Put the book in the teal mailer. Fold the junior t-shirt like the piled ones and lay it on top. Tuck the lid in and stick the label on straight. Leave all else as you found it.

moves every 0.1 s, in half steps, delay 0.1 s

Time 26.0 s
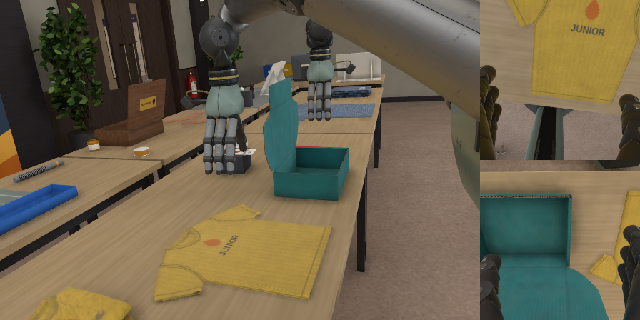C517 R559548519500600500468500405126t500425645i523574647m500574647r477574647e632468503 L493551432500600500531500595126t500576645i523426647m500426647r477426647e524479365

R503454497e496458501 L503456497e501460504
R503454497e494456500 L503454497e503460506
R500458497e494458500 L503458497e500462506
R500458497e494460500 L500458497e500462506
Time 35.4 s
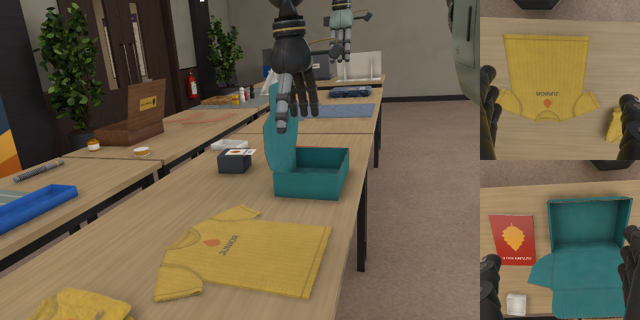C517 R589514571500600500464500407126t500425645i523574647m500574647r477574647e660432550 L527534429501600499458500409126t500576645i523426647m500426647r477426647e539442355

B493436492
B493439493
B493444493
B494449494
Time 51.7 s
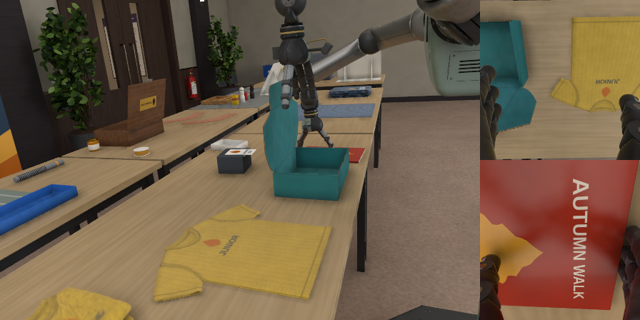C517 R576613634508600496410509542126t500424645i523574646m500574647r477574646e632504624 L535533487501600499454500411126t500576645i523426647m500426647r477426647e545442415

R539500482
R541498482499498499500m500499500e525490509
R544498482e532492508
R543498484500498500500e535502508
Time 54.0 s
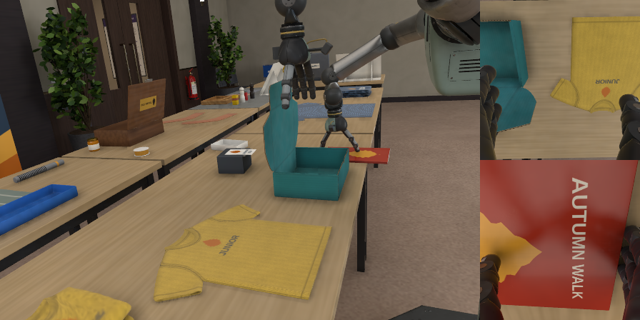C517 R598612625508600497408508539126t500424645i523573647m500574647r477574646e656502629 L535534487501600499454499411126t500576645i523426647m500426647r477426647e545442415

R510450493505500511500i500500501
R517450489507500516500i500501500
R514468492504500513500
hold
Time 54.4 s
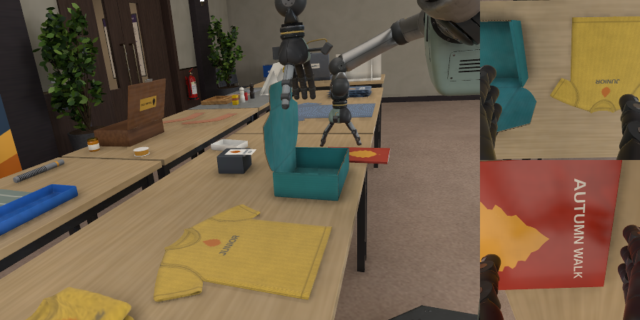C517 R600603624499600501408499539126t500424645i523573647m500574647r477574646e665499629 L535533487501600499454499411126t500576645i523426647m500426647r477426647e545442415

R500498497
hold
hold
hold
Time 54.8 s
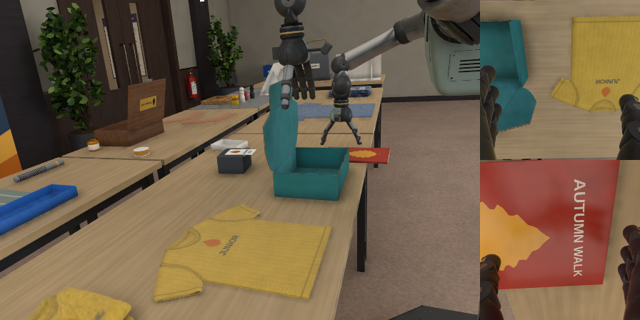C517 R600603624498600500408498539126t500424645i523574647m500574647r477574646e667498629 L535534487501600499454499411126t500576645i523426647m500426647r477426647e545442415

Re501514499
Re506524497
hold
Re503520497
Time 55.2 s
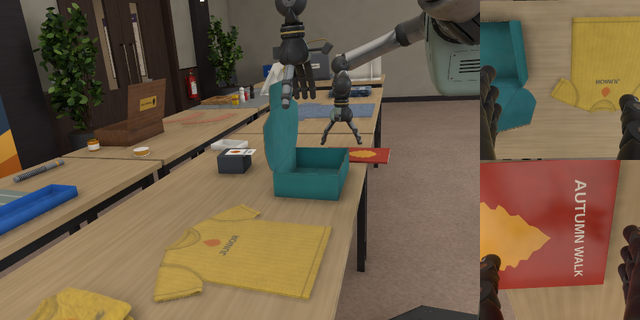C517 R600603624498600500408498539126t500424645i523574647m500574647r477574646e668501629 L535533487500600499454499411126t500576645i523426647m500426647r477426647e545442415

hold
Re504524496
hold
Re504524496
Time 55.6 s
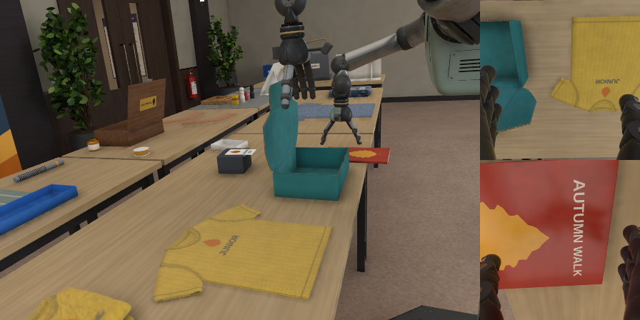C517 R600603624498600500408498539126t500424645i523574647m500574647r477574646e670504628 L535533487501600499454499411126t500576645i523426647m500426647r477426647e545442415

R499496499501500501500e503530494
Re503528494
Re500524494
Re500524494
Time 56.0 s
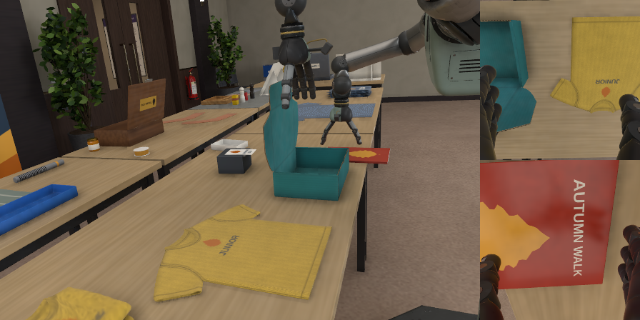C517 R600603624498600501408498539126t500424645i523574647m500574647r477574646e671509627 L535533487501600499454499411126t500576645i523426647m500426647r477426647e545442415

R509498495503500503500t500503500i500498499m500497500r500497500e514516495
R530494488507500516500t500506500i500494499m500494500r500494500
R550488480511500526500t500509500i500492500m500491500r500491500
R558484474514500531500t500510500i500491500m500490500r500490500
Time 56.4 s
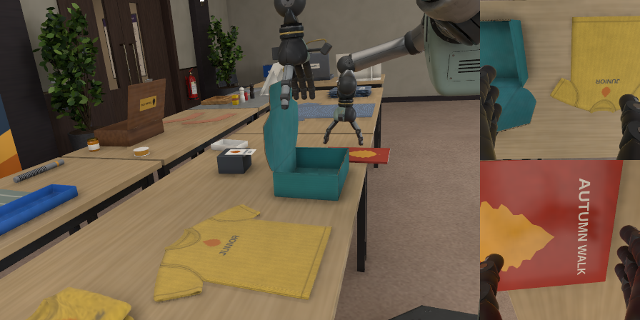C517 R604602623491599504408490538122t500429645i523569647m500569647r477569647e677509626 L535534487501600499454500411126t500576645i523426647m500426647r477426647e545442415

R556486469512500533500t500510500i500490500m500490500r500490500
R553486468511498531500t500508500i500489500m500490500r500490500
R551488470511498531500t500506500i500489500m500490500r500489500
R553490471511500534500t500506500i500489500m500489500r500489500
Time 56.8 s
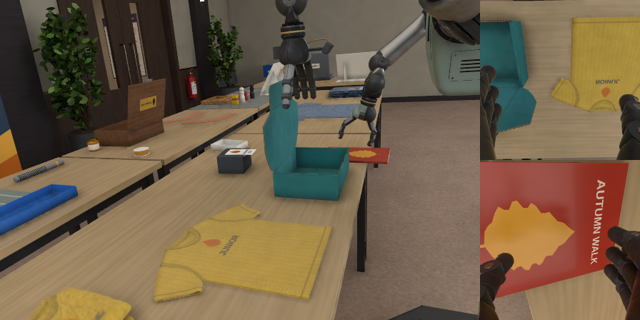C517 R615599617469594513413466535099t500440646i523556647m500556647r477556647e693485623 L535533487501600499454500411126t500576645i523426647m500426647r477426647e545442415

R554492473511502534500t500507499i500489500m500489500r500489500
R556500477512502533500t500508499i500489500m500489500r500489500e521490488
R554510478514502531500t500508500i500489500m500489500r500489500e518532496
R554514478515502533500t500509500i500489500m500489500r500489500
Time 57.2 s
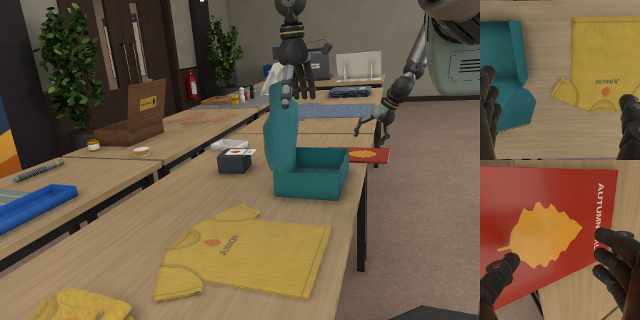C517 R625599611448583521423444533078t500447645i523543647m500543647r477542647e698474620 L535533487501600499454500411126t500576645i523426647m500426647r477426647e545442415

R557516478514504531500t500510500i500495500m500495500r500495500
R557516478514504531500t500510500i500495500m500495500r500495500
R551516476515502530500t500510500
R541512480512502524500t500506500i500499500m500499500r500499500
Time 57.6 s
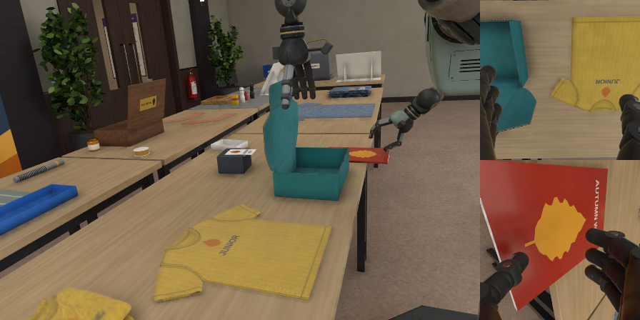C517 R636602607432567529439426528060t500457645i523535647m500535647r477534647e698488621 L535533487501600499454500411126t500576645i523426647m500426647r477426647e545442415

R530510485510500519500t500508499i500494499m500494499r500494499
R523508486507500516500t500501500i500499500m500499500r500499500
R523508486507502513500t500503500e512552486
R517508486505500511500i500502500m500502500r500502500e522540482
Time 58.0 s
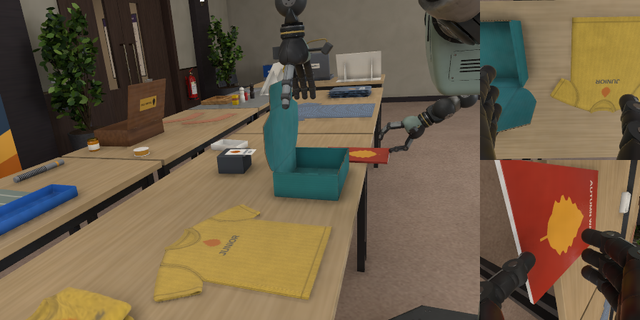C517 R642604605424556533449417523051t500463645i523531647m500532647r477531647e697504621 L535533487501600499454500411126t500576645i523426647m500426647r477426647e545442415

R513508485504500510500e530528479
R512506489504500510500e534520478
R513502499505502509500e534512478
R513500502504502507500e529510481
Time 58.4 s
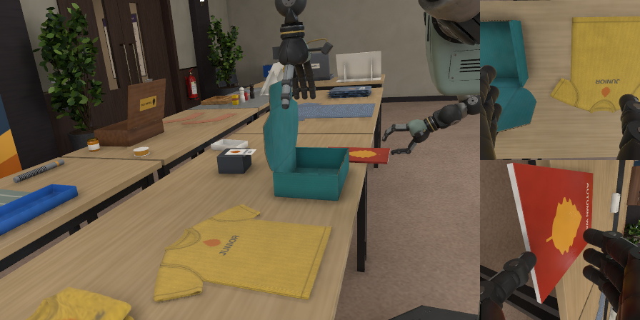C517 R645606603420549535455413521051t500465645i523533647m500533647r477533646e702510617 L535533487501600499454500411126t500576645i523426647m500426647r477426647e545442415

R510502499504502507500
R507504496504500507500
R509504495504500510500
R510512493507500516500e539536460
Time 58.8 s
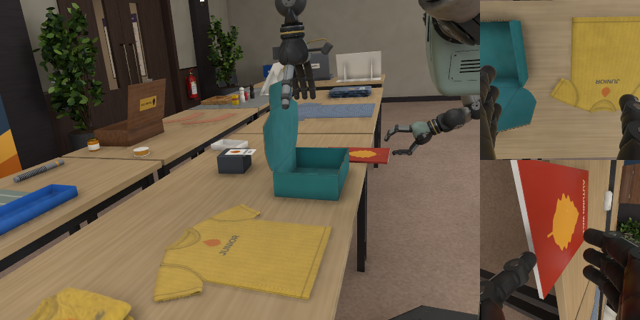C517 R647606603418544537460410518051t500465645i523533647m500533647r477533646e707513613 L535533487501600499454499411126t500576645i523426647m500426647r477426647e545442415

R510522490512500524500e556556435
R513526490514500529500e557570418
R510528490514500531500e548574409
R509530492514500531500e537578400
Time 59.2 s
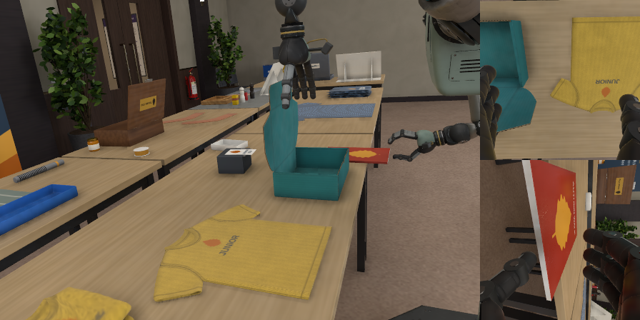C517 R649611602411524539478403510051t500465645i523533647m500533647r477533646e717524601 L535533487501600499454500411126t500576645i523426647m500426647r477426647e545442415

R507528490514502529500e525580396
R506522492511502523500e514566408
R507514493508500517500e507548427
R507506496504500510500
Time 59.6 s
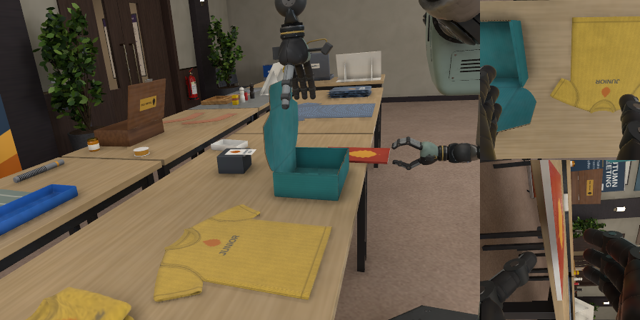C517 R650616600409503541497400502051t500465645i523533647m500533647r477533646e723540579 L535534487501600499454500411126t500576645i523426647m500426647r477426647e545442415

hold
R500500500
hold
hold
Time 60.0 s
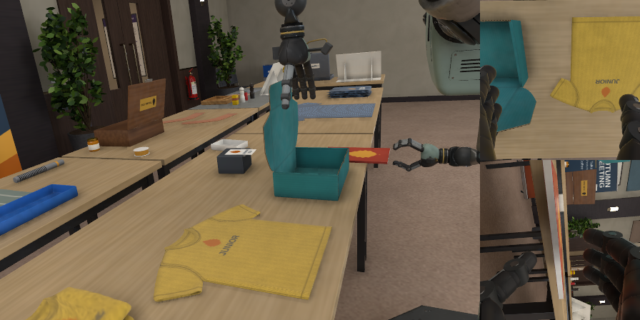C517 R650616600409500541500400501051t500465645i523533647m500533647r477533646e723544574 L535533487501600499454500411126t500576645i523426647m500426647r477426647e545442415

hold
R489500503e501498499
R474500511e501498499
R459500518e501498501
R446498522e500500503
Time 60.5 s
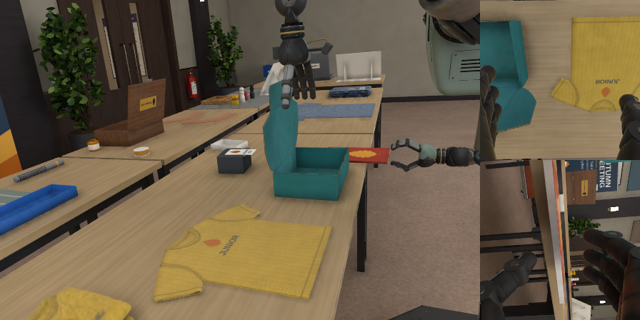C517 R648617601409500541500400501051t500465645i523533647m500533647r477533646e723544574 L535533487501600499454499411126t500576645i523426647m500426647r477426647e545442415

R439498523e494502506
R442500523
R454502519
R470500512
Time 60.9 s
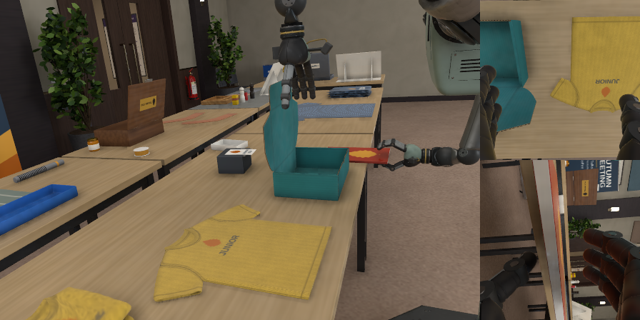C517 R635617607409500541500400500051t500465645i523533647m500533647r477533646e721545575 L535533487501600499454499411126t500576645i523426647m500426647r477426647e545442415

R486498505
hold
hold
Rt500502500i500498500m500498500r500498500
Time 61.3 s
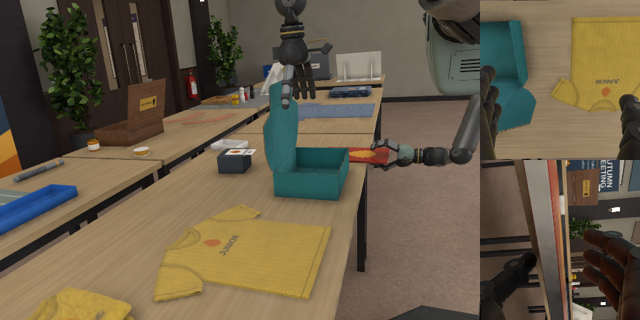C517 R631617609409500541500400501051t500465645i523533647m500533647r477533646e720546576 L535533487501600499454499411126t500576645i523426647m500426647r477426647e545442415

Rt500505500i500495500m500495500r500495500
Rt500505500
Rt500506500i500495500m500495500r500495500
Rt500506500i500495500m500495500r500495500
Rt500506500i500495500m500495500r500495500
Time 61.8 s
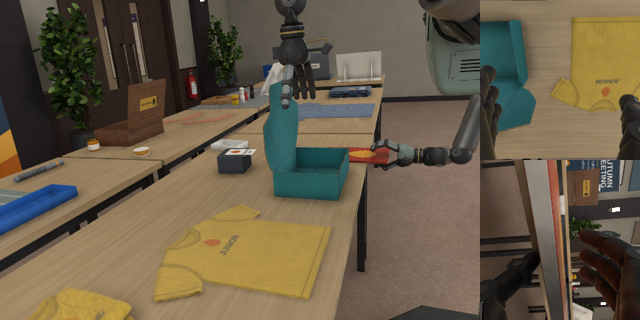C517 R631617608409500541500400501041t500469645i523528647m500528647r477528646e720546577 L535533487501600499454500411126t500576645i523426647m500426647r477426647e545442415

Rt500506500i500495500m500495500r500495500
Rt500506500i500495500m500495500r500495500
Rt500506500i500495500m500495500r500495500
Rt500506500i500495500m500495500r500495500
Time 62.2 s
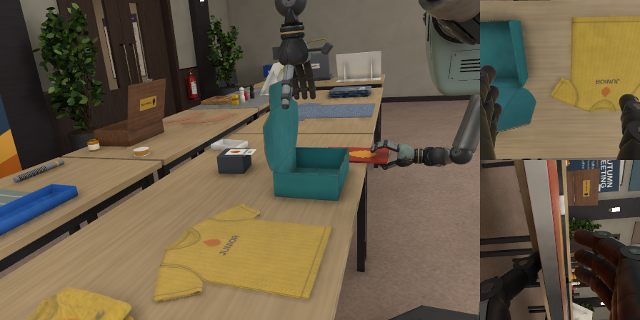C517 R631617608409500541500400501029t500476645i523522647m500523647r477522646e720546577 L535533487501600499454499411126t500576645i523426647m500426647r477426647e545442415

Rt500506500i500495500m500495500r500495500
Rt500506500i500495500m500495500r500495500
Rt500506500i500495500m500495500r500495500
Rt500506500i500495500m500495500r500495500
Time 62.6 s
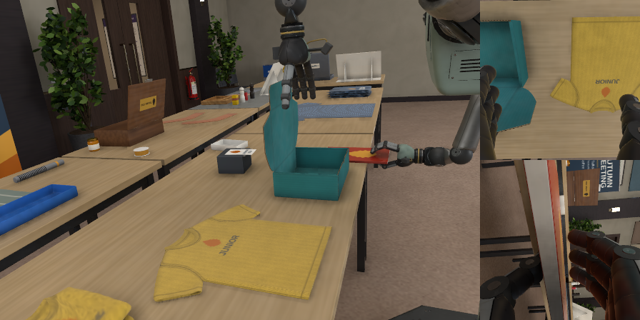C517 R631617608409500541500400501016t500483645i523517647m500517647r477516646e720546577 L535533487501600499454499411126t500576645i523426647m500426647r477426647e545442415

Rt500501500i500495500m500495500r500495500
Ri500495500m500495500r500495500
Ri500495500m500495500r500495500
Rt500500499i500495500m500495500r500495500
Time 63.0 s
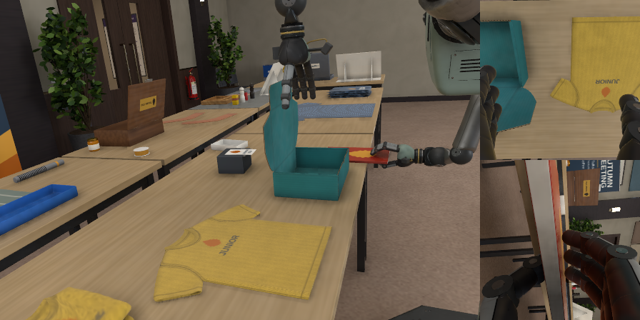C517 R631617608409500541500400501008t500485646i523511647m500511647r477511647e720546576 L535533487501600499454499411126t500576645i523426647m500426647r477426647e545442415

Ri500494500m500495500r500499500
Rt500508497i500497499m500497499r500497499
Rt500520491i500492496m500492496r500492496
Rt500529485i500487493m500487493r500486493
Rt500530483i500485492m500485492r500485492
R501498499i500484492
R500488500500498500500
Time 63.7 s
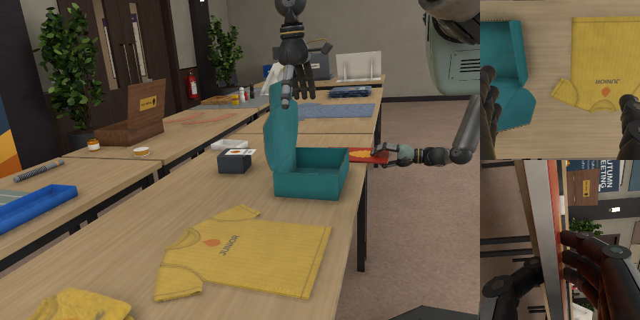C517 R631617609409500541500400501003t500487645i523508647m500508646r477508646e720546577 L535534487501600499454499411126t500576645i523426647m500426647r477426647e545442415

R499476501r500485493
R497464503500498500500
R496456501500496500500
R496452501501494501500
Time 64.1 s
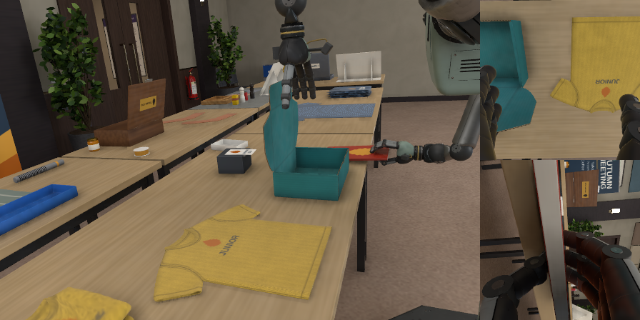C517 R630613609408501540500400501003t500487644i523508647m500508646r477508646e721542580 L535533487501600499454499411126t500576645i523426647m500426647r477426647e545442415

R494452503501494501500
R494452503501492501500
R493452504501488501500t500527485i500483491m500483492r500483492
R493452507501488501500
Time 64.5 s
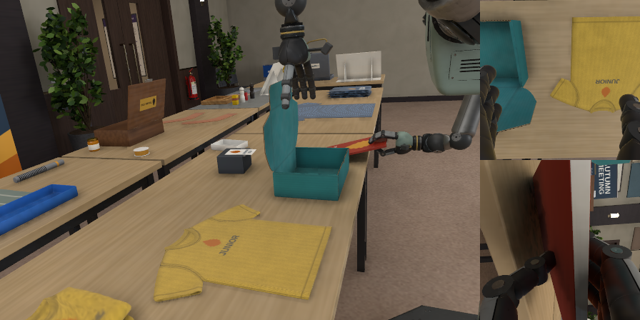C517 R629603610407501536499400501003t500488644i523509647m500509647r477509647e723533587 L535533487501600499454499411126t500576645i523426647m500426647r477426647e545442415

R493452507501488501500t500525486i500482490m500482491r500482491
R491452505500488503500
R490452504500488503500
R490452504501488501500
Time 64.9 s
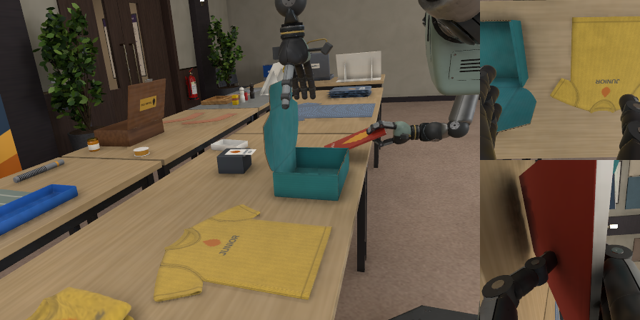C517 R627594611404501527499400501003t500489643i523509647m500509647r477509647e721523597 L535533487501600499454499411126t500576645i523426647m500426647r477426647e545442415

R491452503501488501500
R491460503500490503500t500524488i500481490m500481490r500481490
R496472501500494503500
R499482499e490490513
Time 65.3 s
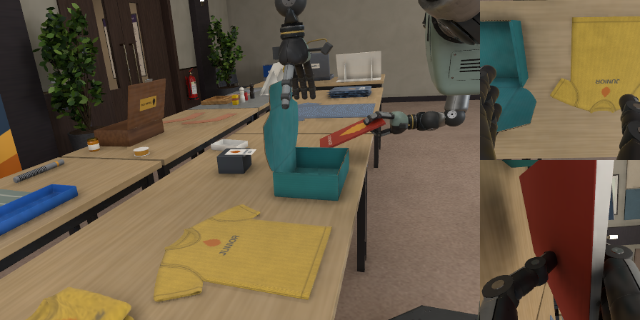C517 R625585612402502519499400501003t500489643i523509647m500509647r477509647e717513606 L535533487501600499454499411126t500576645i523426647m500426647r477426647e545442415

R500492497503498503500e496500504
Re499508499
hold
hold
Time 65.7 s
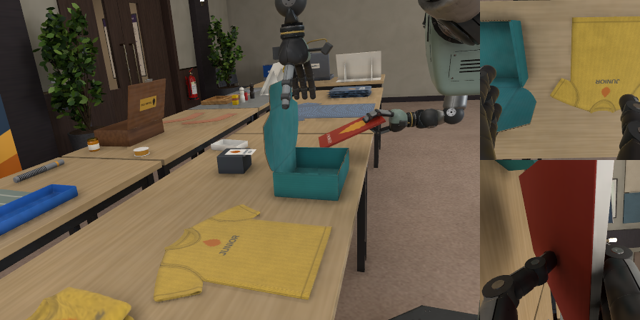C517 R625583613402501517499400501003t500489643i523509647m500509647r477509647e715512608 L535533487501600499454499411126t500576645i523426647m500426647r477426647e545442415

R501494499500498506500
R499488499501496510500
R497482500503492517500
R497478500502488520500
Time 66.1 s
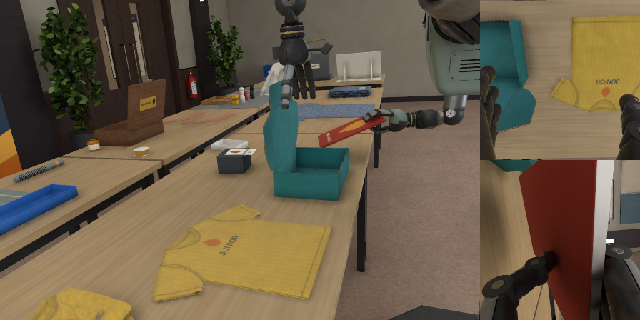C517 R624582613401498516502400500003t500489643i523509647m500509647r477509647e716513607 L535533487501600499454499411126t500576645i523426647m500426647r477426647e545442415

R497476500502486520500t500523489i500480490
R497476500502486520500
R496480496503486517500
R495484491501484513500
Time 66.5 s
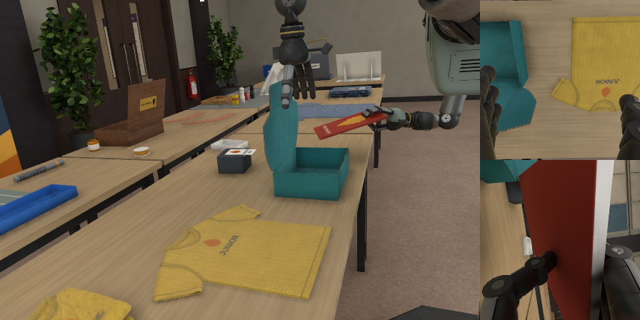C517 R624578613401484506516401500003t500489643i523509647m500509647r477509647e717518604 L535533487501600499454499411126t500576645i523426647m500426647r477426647e545442415

R493488487501480507500
R493492487500478503500
R492494486500478503500
R490494484501476501500
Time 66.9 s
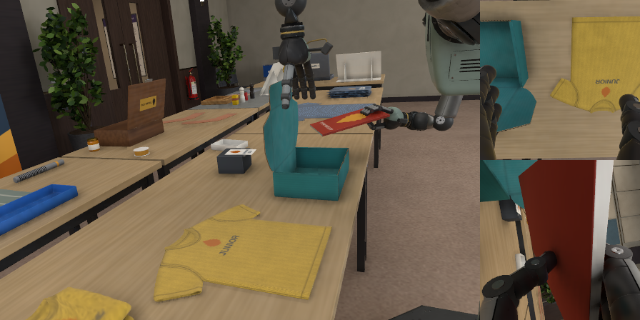C517 R622576611402479492520402502003t500489643i523509647m500509647r477509647e716519604 L535533487501600499454499411126t500576645i523426647m500426647r477426647e545442415

R492494486501476501500
R492492486500478500500t500522489i500480489m500480489r500480489
R493492484499478501500
R490492484500476503500
